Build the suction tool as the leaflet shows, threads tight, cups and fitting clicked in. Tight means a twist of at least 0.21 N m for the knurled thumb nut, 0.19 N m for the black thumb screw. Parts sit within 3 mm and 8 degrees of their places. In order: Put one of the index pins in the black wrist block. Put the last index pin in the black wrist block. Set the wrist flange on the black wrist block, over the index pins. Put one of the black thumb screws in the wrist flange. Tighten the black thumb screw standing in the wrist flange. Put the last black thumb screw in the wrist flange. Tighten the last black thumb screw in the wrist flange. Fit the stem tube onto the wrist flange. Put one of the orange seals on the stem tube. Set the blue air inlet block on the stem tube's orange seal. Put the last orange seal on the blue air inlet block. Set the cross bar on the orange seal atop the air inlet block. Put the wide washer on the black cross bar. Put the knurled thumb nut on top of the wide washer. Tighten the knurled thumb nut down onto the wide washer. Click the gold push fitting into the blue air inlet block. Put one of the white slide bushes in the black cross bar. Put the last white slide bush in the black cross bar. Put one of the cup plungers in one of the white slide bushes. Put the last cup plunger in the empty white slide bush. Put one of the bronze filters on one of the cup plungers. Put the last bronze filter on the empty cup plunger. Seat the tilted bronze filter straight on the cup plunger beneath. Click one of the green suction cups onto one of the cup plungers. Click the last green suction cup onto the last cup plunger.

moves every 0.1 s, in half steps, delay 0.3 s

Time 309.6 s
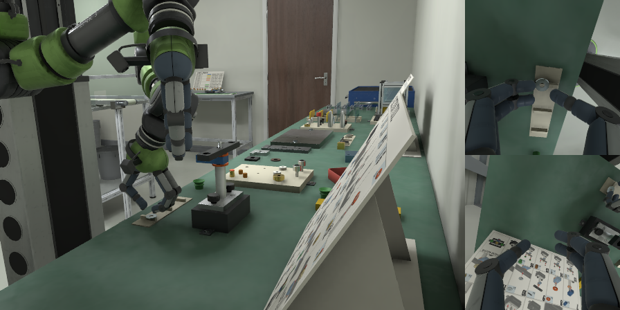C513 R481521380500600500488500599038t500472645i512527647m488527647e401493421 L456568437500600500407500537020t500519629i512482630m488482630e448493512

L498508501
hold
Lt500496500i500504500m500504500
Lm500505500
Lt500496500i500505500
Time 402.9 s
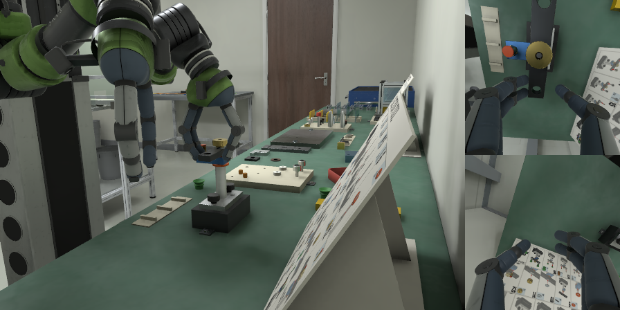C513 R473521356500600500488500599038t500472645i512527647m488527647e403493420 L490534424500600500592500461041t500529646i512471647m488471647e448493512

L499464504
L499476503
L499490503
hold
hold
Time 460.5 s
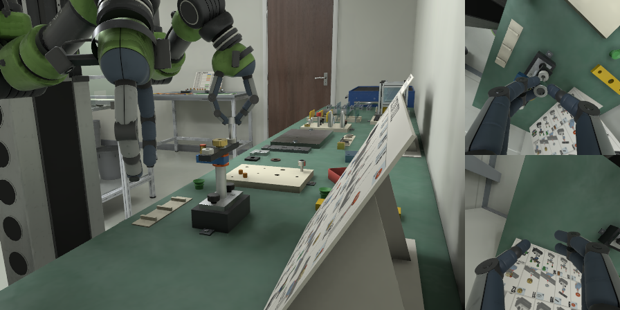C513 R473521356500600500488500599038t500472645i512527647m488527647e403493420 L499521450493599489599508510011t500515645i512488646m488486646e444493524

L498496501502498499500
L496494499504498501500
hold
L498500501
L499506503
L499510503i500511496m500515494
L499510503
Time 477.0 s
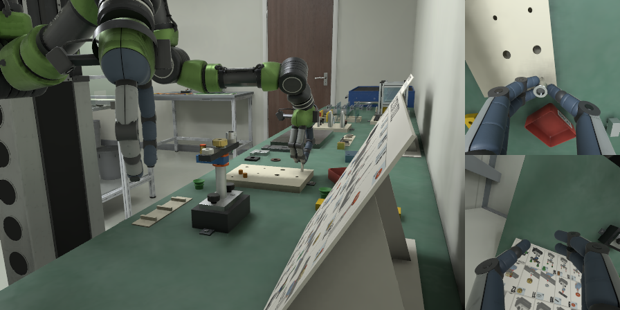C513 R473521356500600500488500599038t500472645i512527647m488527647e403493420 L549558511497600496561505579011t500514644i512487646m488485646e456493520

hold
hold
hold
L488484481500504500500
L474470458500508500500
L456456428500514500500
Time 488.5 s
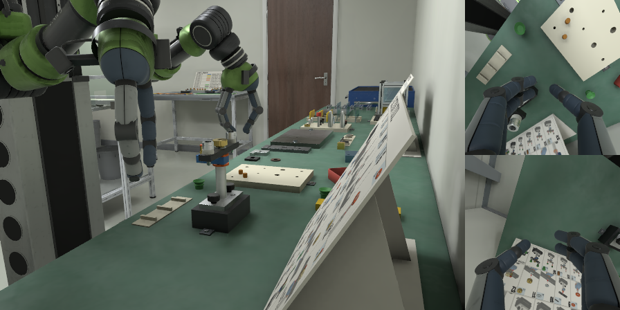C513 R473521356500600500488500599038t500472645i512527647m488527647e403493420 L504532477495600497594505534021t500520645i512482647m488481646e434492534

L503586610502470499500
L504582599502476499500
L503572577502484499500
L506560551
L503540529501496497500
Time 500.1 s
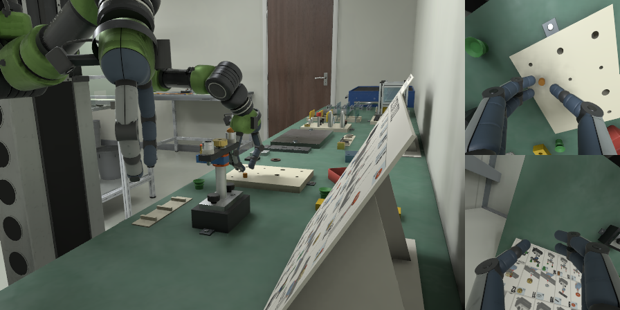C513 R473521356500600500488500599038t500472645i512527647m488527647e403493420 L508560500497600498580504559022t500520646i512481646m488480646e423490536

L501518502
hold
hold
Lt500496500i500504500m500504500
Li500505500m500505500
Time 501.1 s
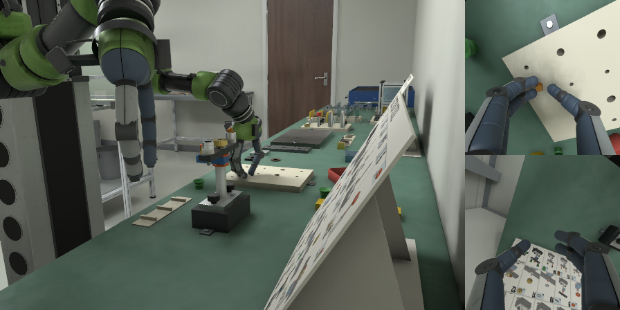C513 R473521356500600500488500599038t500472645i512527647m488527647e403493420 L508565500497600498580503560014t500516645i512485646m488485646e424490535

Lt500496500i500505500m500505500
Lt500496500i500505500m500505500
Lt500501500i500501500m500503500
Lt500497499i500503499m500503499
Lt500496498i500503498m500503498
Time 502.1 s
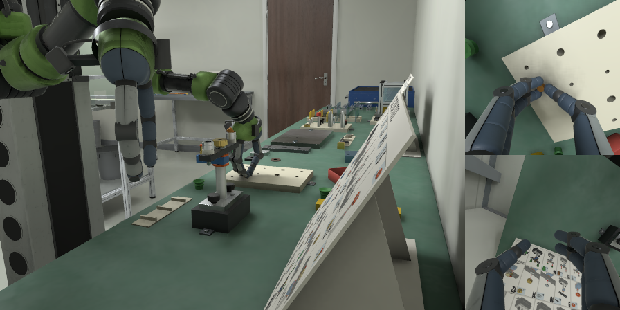C513 R473521356500600500488500599038t500472645i512527647m488527647e403493420 L508565500497600498580503560001t500511645i512493646m488492647e424490535

L497472503
hold
hold
L498496501
hold
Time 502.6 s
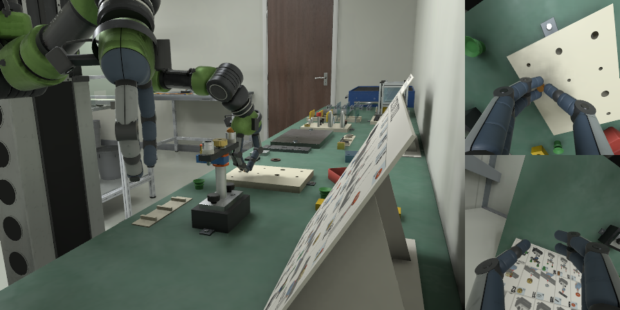C513 R473521356500600500488500599038t500472645i512527647m488527647e403493420 L508561500497600498580503560001t500511645i512493646m488492647e423490536

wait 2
L496474495500502500500
L493450483499506498500
L480432456499512498500
L466428425501518497500
L455430397502524499500
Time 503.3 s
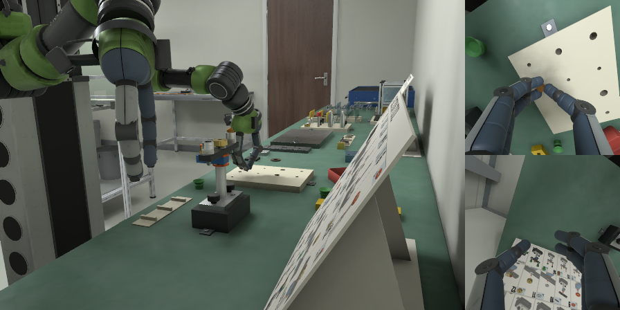C513 R473521356500600500488500599038t500472645i512527647m488527647e403493420 L508560500497600498580504560001t500510645i512493646m488492647e423490536

L447432380500528500500
L445430373500530500500
L444426369500532500500
L443424367500534500500
L443424367500534500500
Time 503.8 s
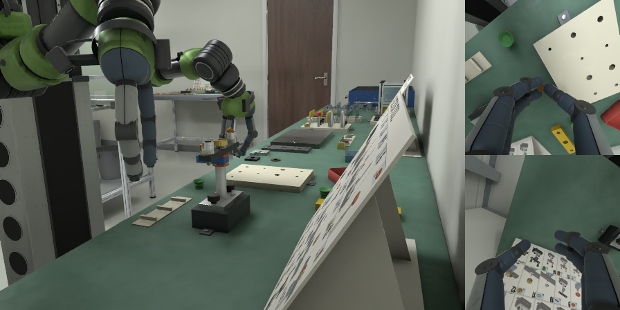C513 R473521356500600500488500599038t500472645i512527647m488527647e403493420 L503546486499600499587502550001t500510645i512493646m488492647e428490540

L441426368498534501500
L444426371498532501500
L451430366497530499500
L462436365499526498500
L482452369500520500500
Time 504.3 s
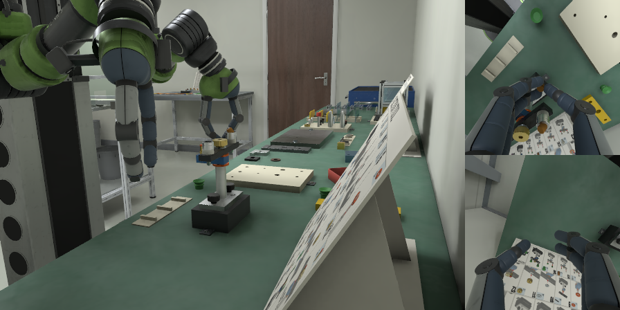C513 R473521356500600500488500599038t500472645i512527647m488527647e403493420 L492532460500600500596500529001t500510645i512493646m488492647e440493532

L502472380t500497499i500502499m500502499
L516498405
L518516431498502501500
L513518462m500503499
L505512484
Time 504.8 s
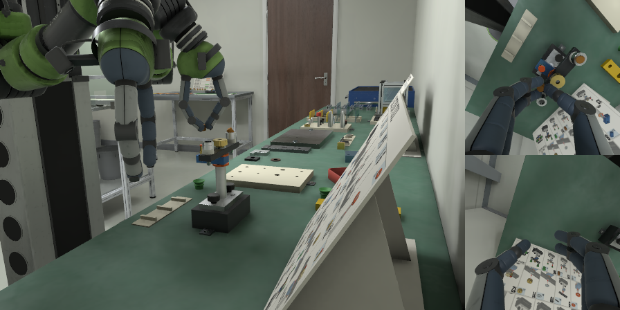C513 R473521356500600500488500599038t500472645i512527647m488527647e403493420 L486521434500600500599500513001t500510645i512493646m488492647e448493511

Li500503499
L500500500
hold
hold
L501500502496500499500
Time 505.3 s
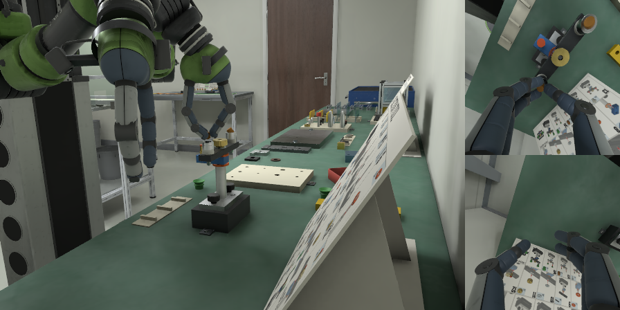C513 R473521356500600500488500599038t500472645i512527647m488527647e403493420 L489524425500600500599500512001t500510645i512493646m488492647e450491503

L501502504495502497500t500496499
L502506506495502497500
L502506506m500504499
L501508504
L501508502
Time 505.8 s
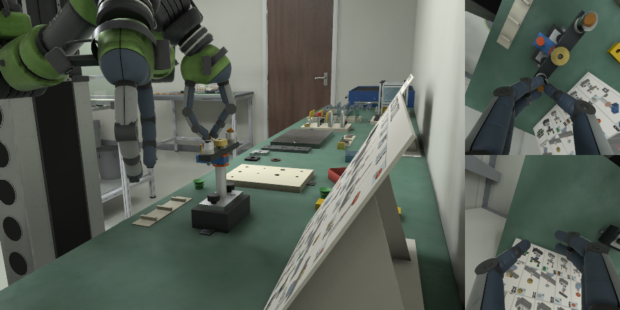C513 R473521356500600500488500599038t500472645i512527647m488527647e403493420 L489524425501600498599500512001t500510645i512493646m488492647e450491504

Lt500500499i500499500m500500499
Lt500506500i500493500m500494499
L499504503t500509500i500489500m500490500
Lt500509500i500488500m500489500
Li500488501m500490500
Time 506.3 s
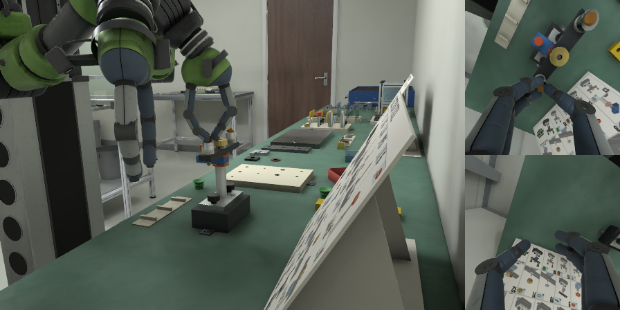C513 R472521356500600500488500599038t500472645i512527647m488527647e403493420 L489525425501600497599499512001t500511645i512493646m488492647e449492505

Lt500502500i500490502m500491501
Li500492502
L499498503m500498501
L498486501i500494502m500502500
L500472500i500500501m500503500
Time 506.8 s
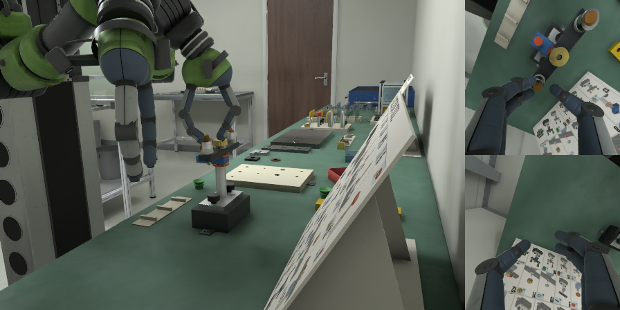C513 R473521356500600500488500599038t500472645i512527647m488527647e403493420 L489525425501600497599499512023t500520645i512482645m488479646e449492505

L500472500i500504500
L499480503
hold
hold
hold
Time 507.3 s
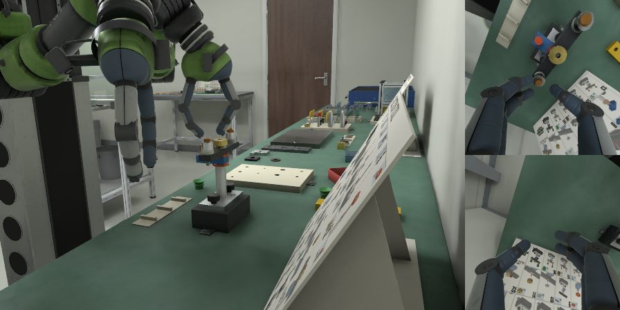C513 R473521356500600500488500599038t500472645i512527647m488527647e403493420 L490522424501600497599499512023t500520645i512479647m488480647e449492504

hold
L506496519500518500500
L512492538500538500500t500504500i500497499m500496500
L518490557502560499500
L521490567502574499500i500497500m500497500
L521492567502582499500
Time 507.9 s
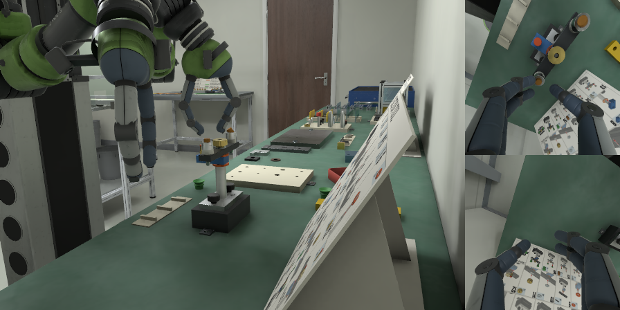C513 R473521356500600500488500599038t500472645i512527647m488527647e403493420 L490521425501600497600499507022t500520645i512480647m488481647e449492504

L521494565502586499500
L522498562502586499500
L522500564501584497500
L521502560501572497500
L515502548499552498500
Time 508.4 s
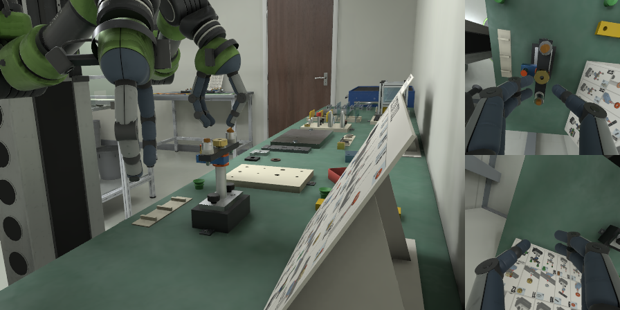C513 R473521356500600500488500599038t500472645i512527647m488527647e403493420 L494520438499600499591500457029t500524645i512477647m488477647e446493519

hold
L502500514
hold
hold
hold
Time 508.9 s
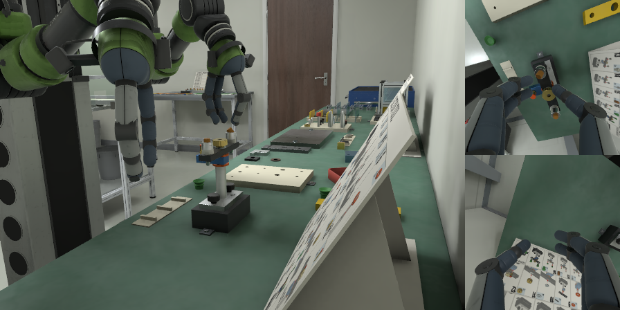C513 R473521356500600500488500599038t500472645i512527647m488527647e403493420 L497521447500600500567500426029t500524645i512477647m488477647e441493528

R499500515487510479500 L499500530499488498500
R500500532477520459500 L500502559499474498500
R504498558477540447500 L498506593500454500500
R508494579486556443500 L498508614500436500500
R515494588501568445500 L499508624502422499500
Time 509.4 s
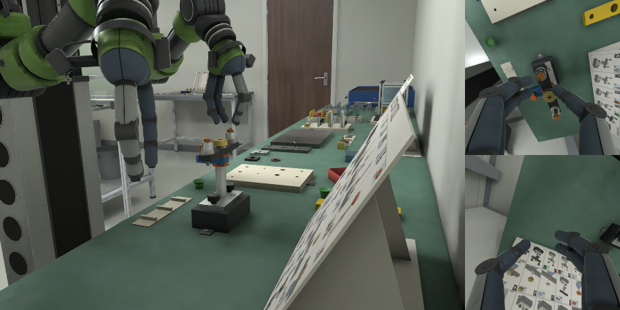C513 R473521356502600499489501599038t500472645i512527647m488527647e402493420 L498521448500600500567500426029t500524645i512477647m488477647e440493529

R519496586515572447500t500504500i500496500m500496500 L502508627502414499500
R518498578526574450500i500495500m500495500 L504510631502410499500
R517498574533574452500t500505500i500495500m500495500 L504512633502412499500
R515496573539572452500t500504500i500495500m500495500 L502522625502422499500
R513496574544570453500t500501500i500499500m500499500 L501534611502436499500
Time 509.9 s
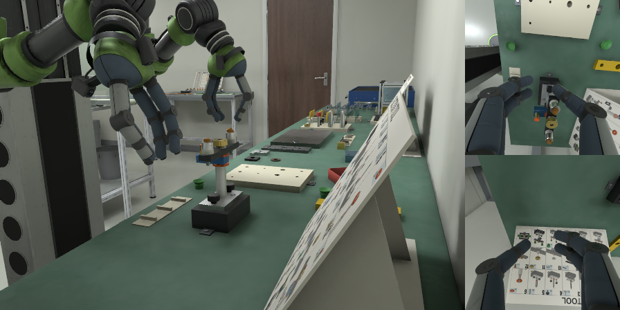C513 R476520372536592484532504595034t500474645i512525647m488525647e385492428 L498522471500600499594500465029t500524645i512477647m488477647e430491540

R510494570548566453500t500506499i500495499m500495499 L500546580502458499500
R508494567553564456500t500502500i500498500m500498500 L499552549
R508494565557560455500t500508497i500494498m500494498 L499540523
R512496565561556455500t500501500i500499500m500499500 L499524509
R513498567563554455500t500498501i500501501m500501501 L501510502
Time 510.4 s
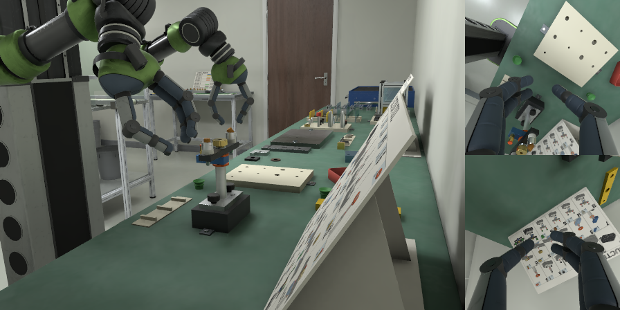C513 R480519386558580485566464566023t500480645i512520646m488519646e379491427 L499528492500600499599500510029t500524645i512477647m488477647e417486546

R515500569566552456500i500502501
R513500569570550463500t500498501
R515498569573550473500
R517498566577548486500
R519496565580548494500
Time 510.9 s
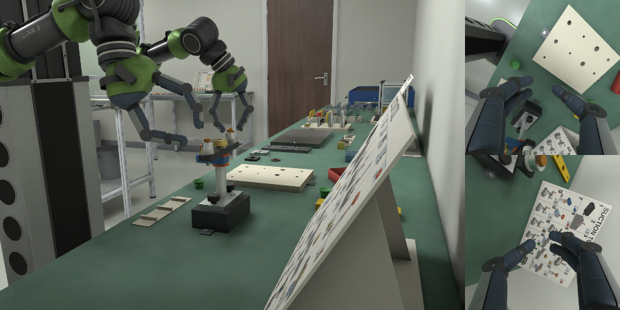C513 R483519399575565490566427516021t500480645i512519647m488519647e372488428 L499532494500600500599500512029t500524645i512477647m488477647e415485547

R520496563582548499500
R519494565582548501500
R519494567583548503500
R516494570581550504500
R517494572581550504500
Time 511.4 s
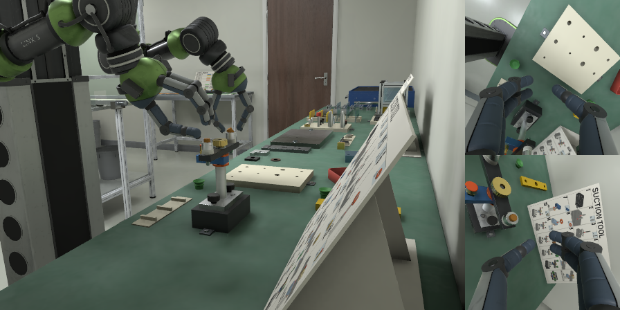C513 R486518412578562496554429456022t500480645i512519647m488519647e370488429 L499532494500600500599500512029t500524645i512477647m488477647e415485547

R520496576578552502500
R522496577579554504500
R523496579578554507500
R523496581576556509500
R522500583575556512500
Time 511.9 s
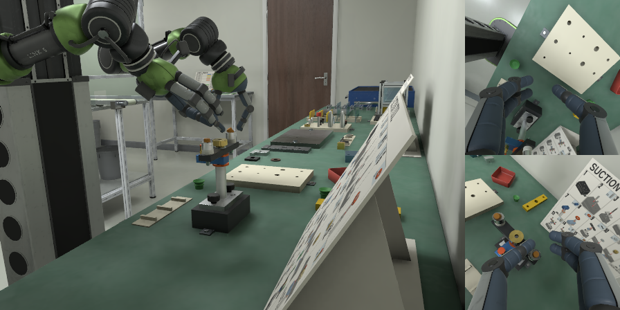C513 R490517427576564503532467411022t500480645i512519647m488519647e370488428 L499532494500600500599500512029t500524645i512477647m488477647e415485547

R523504585571556518500
R522508583562554524500
R519510567541540537500
R515512548521524552500
R515508527503512570500
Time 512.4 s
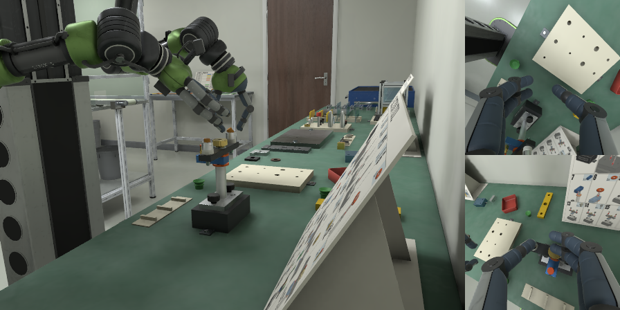C513 R494518443572569508495516402022t500480645i512519647m488519647e367487421 L499532494500600500599500512029t500524645i512477647m488477647e415485547

R512506511493506578500
R509502501493504563500
hold
hold
hold
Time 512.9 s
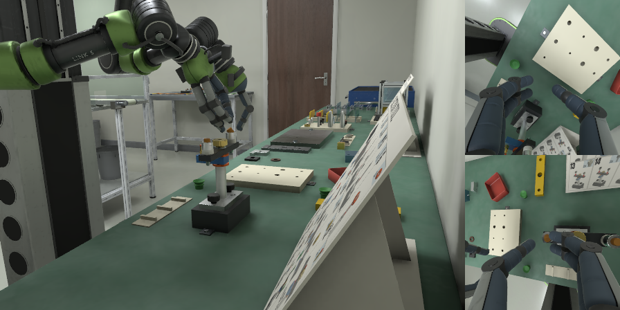C513 R496520451542591506472519406022t500480645i512519647m488519647e382491418 L499532494500600500599500512029t500524645i512477647m488477647e415485547

hold
hold
hold
hold
hold
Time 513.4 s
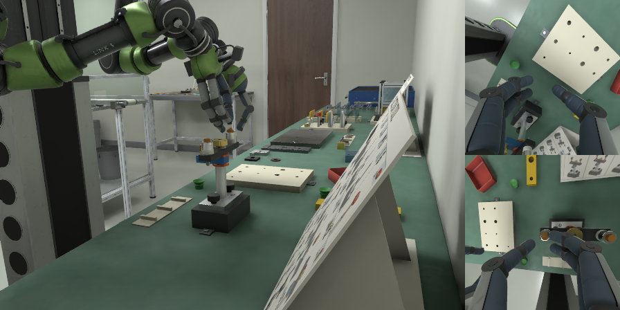C513 R496520450531595505469515406022t500480645i512519647m488519647e392493419 L499532494500600500599500512029t500524645i512477647m488477647e415485547

R498508501498504501500
R498516501498506501500
R498524501
R498524501500504500500
R498518501
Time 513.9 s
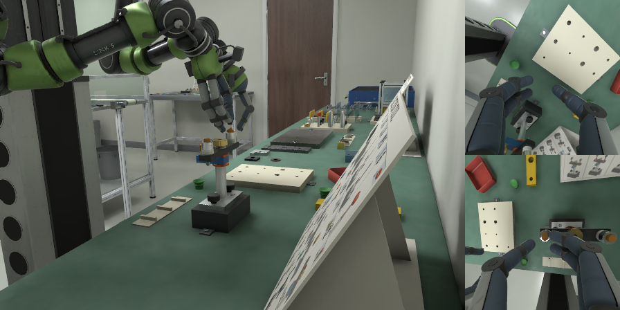C513 R496521450531595504469514406022t500480645i512519647m488519647e392493419 L499532494500600500599500512029t500524645i512477647m488477647e415485547

hold
hold
hold
hold
R496500499500502500500
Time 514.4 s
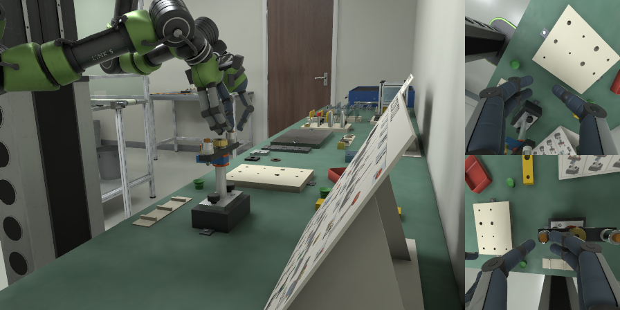C513 R496525451531595503467514407022t500480645i512519647m488519647e390493419 L499532494500600500599500512029t500524645i512477647m488477647e415485547

R495502497
hold
R497504499500502500500
hold
hold
hold
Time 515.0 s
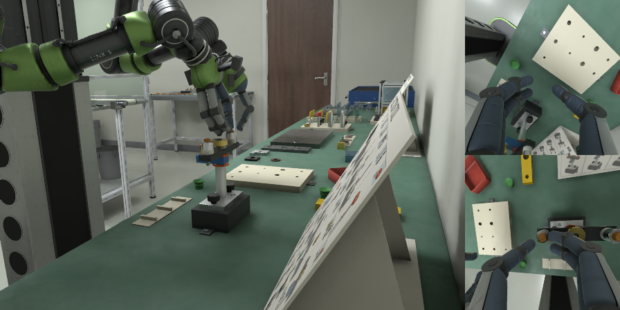C513 R496525450531595503466514407022t500480645i512519647m488519647e390493419 L499532494500600500599500512029t500524645i512477647m488477647e415485547

Rt500504500i500496500m500495500
Rt500505500i500495500m500494500
Rt500505500i500495500m500494500
Rt500505500i500495500m500494500
Rt500505500i500495500m500494500
Rt500505500i500495500m500494500
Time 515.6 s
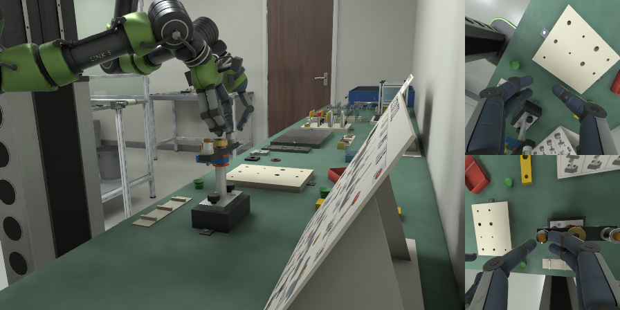C513 R496526450531595503465514407016t500483645i512516647m488516647e390493419 L499532494500600500599500512029t500524645i512477647m488477647e415485547

Rt500505500i500495500m500494499
Rt500502499i500498499m500498499
Rt500504497i500495497m500497498
hold
Rt500505498i500493497m500497499
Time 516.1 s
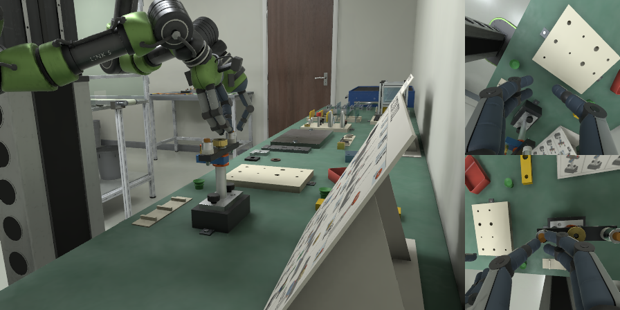C513 R496525450531595503465514407004t500489646i512512648m488507647e390493419 L499532494500600500599500512029t500524645i512477647m488477647e415485547

Ri500493498
Rt500503500
Ri500495499
Rt500503499
Rt500503499
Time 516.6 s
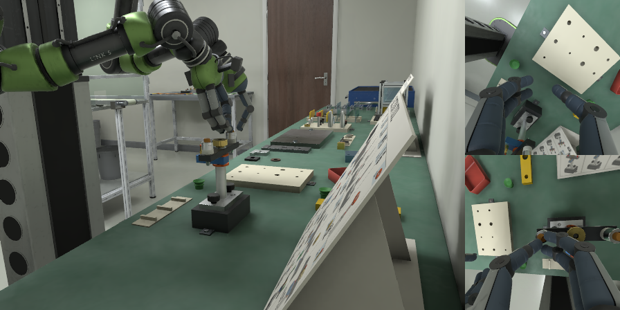C513 R496525450531595503465514407000t500492644i512511646m488504645e390493419 L499532494500600500599500512029t500524645i512477647m488477647e415485547

hold
Ri500497499
Rt500501500i500499500
Rt500499500i500501500m500501500
Rt500497500i500502500m500502500
